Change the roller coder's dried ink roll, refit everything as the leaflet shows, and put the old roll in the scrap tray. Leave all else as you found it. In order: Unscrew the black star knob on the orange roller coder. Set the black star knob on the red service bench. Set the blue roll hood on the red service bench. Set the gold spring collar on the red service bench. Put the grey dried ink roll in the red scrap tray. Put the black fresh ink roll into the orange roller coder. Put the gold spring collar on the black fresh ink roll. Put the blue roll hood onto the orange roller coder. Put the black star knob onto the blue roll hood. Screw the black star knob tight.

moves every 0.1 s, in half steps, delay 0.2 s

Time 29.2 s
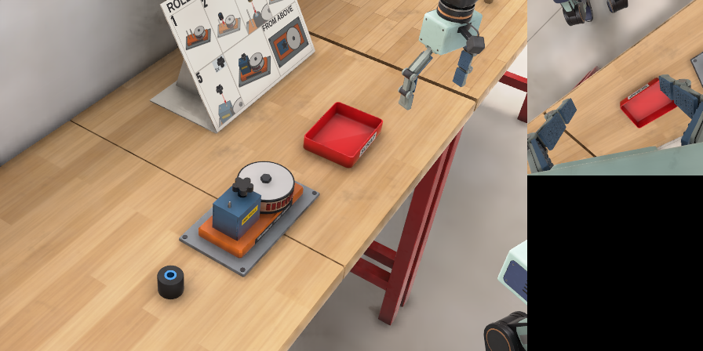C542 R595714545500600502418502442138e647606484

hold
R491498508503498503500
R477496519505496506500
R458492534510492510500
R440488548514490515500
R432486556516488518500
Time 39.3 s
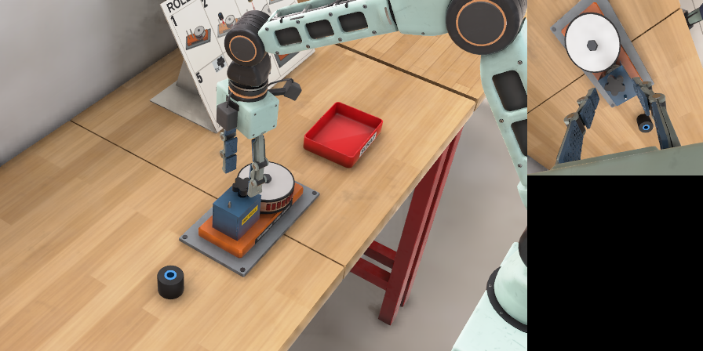C542 R503727492498600500561502421057e577620461

R501522502
hold
R500502500
hold
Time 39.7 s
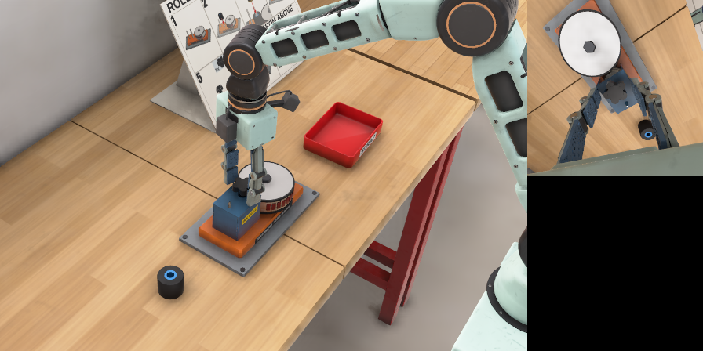C542 R503731492498600500561501421057e576621462

hold
R500500500500500500460
R500500500500500500460
R500500500500500500460
R500500500500500500460
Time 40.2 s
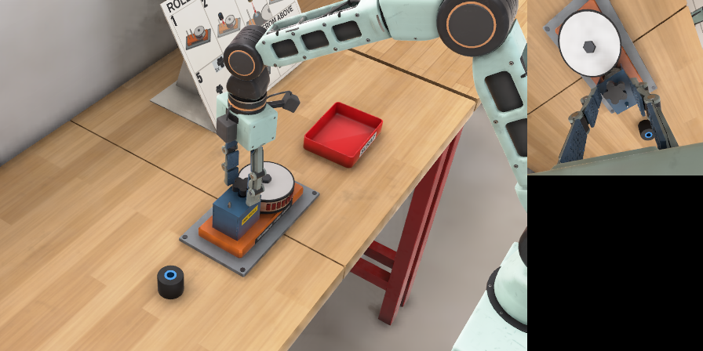C542 R503731492498600500561501421037e576621462

R500500500500500500490
R500500500500500500490
R500500500500500500490
hold
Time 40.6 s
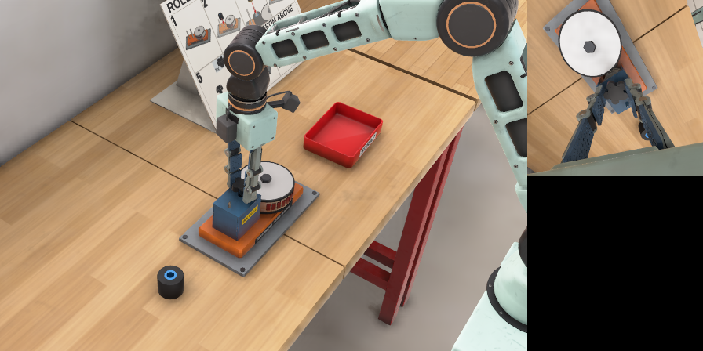C542 R503731492498600500561501421035e576621462

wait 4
R500498500
R500494500
R500490500
R500488500
R500484500
R500482500
hold
hold
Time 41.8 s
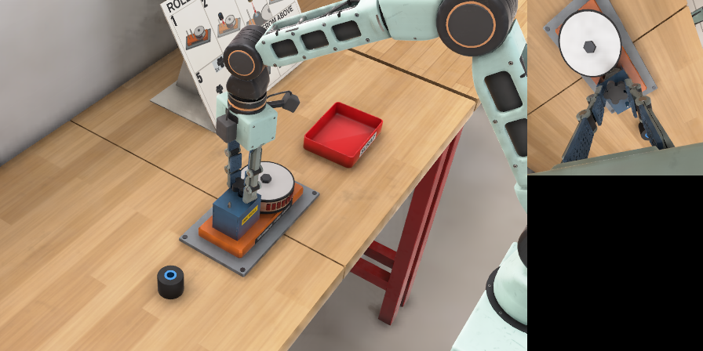C542 R503731492498600500561501421035e576621462

R500484500500490500500
R500488500500482500500
R500492500500480500500
R500494500500482500500
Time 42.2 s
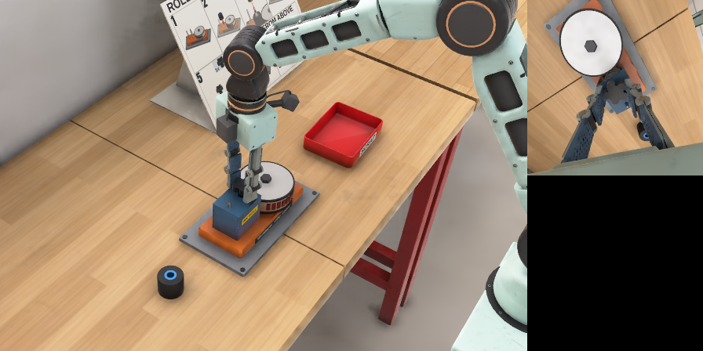C542 R503731492498600500566501425035e576621463

R500494500500488500500
hold
hold
R501494502500480500500
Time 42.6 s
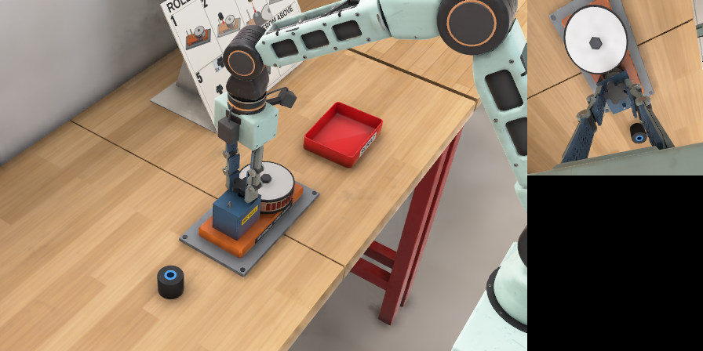C542 R503731492498600500573501431035e576621463

R501494502500458500500
R501494502500450500500
R500492503500450500500
R500492503500450500500
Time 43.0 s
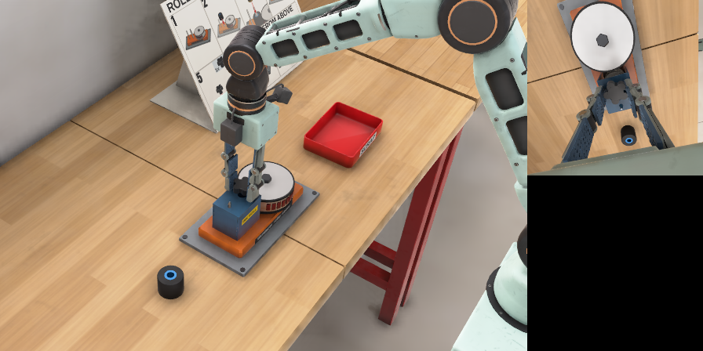C542 R503731492499600500587501451035e577621465

R500492503500450500500
R500492503500452500500
R500492503500454500500
R500492503500470500500
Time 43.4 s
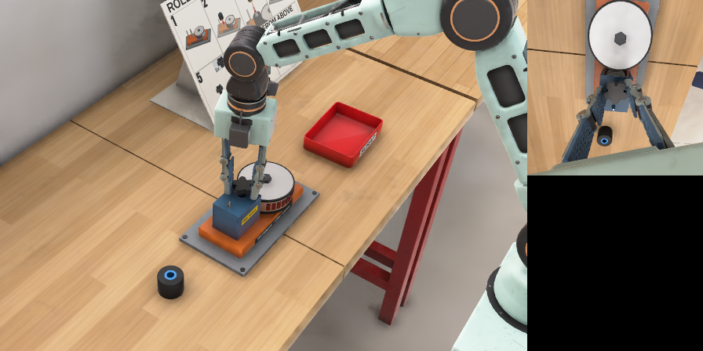C542 R503731492499600499600501490035e578622467

hold
hold
R500492503500476500500
R500492503500450500500
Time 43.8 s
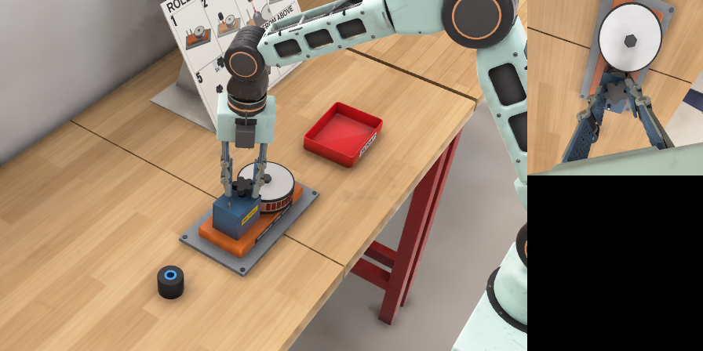C542 R503731492499600499600501501035e578622468

R498490504500442500500
R498490504500442500500
R498490504500442500500
R498490504500442500500
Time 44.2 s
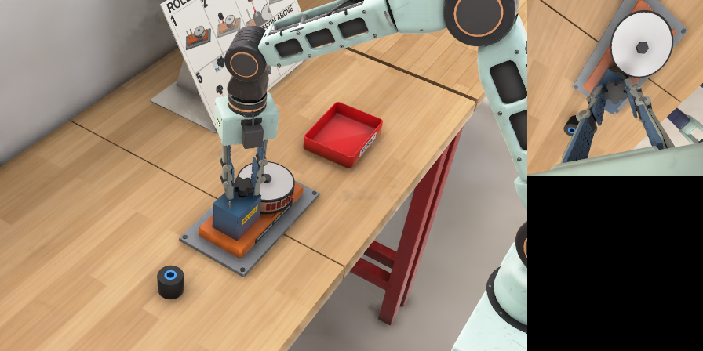C542 R503731491500600498593501538035e580622470

R498490504500442500500
R498490504500442500500
R498490504498440501500
R496490505498444501500
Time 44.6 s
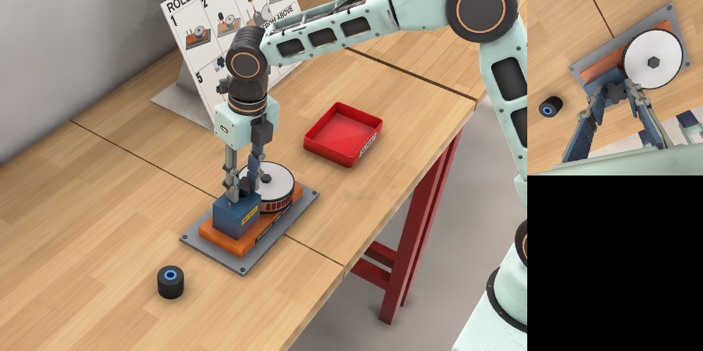C542 R503731491501600498568501573035e581623473

R496490505500466500500
hold
hold
R495490504501500502515
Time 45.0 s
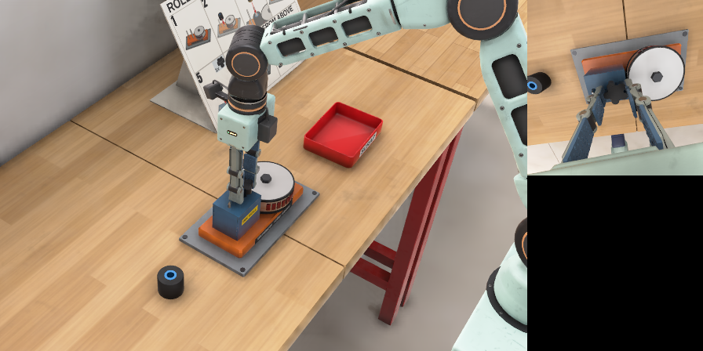C542 R504731491501600498546501589035e582624475

R495490504501500502510
hold
hold
R503504498499498498511
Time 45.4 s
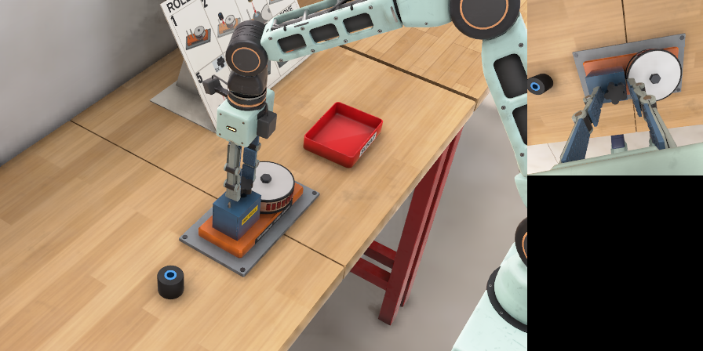C542 R503729492500600499547501589045e582624475

R503498498
R503494498500504500500
R502494499500522500500
R502498499500544500500
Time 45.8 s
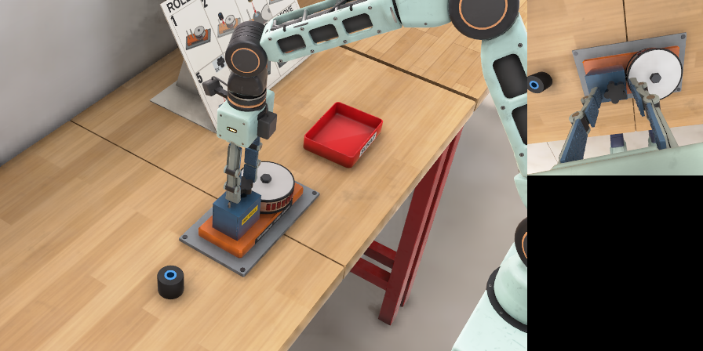C542 R503729491501600498547501588056e582624475

R500500500500572500500
R500500500500594500500
R500500500500600500500
R500500500500604500500
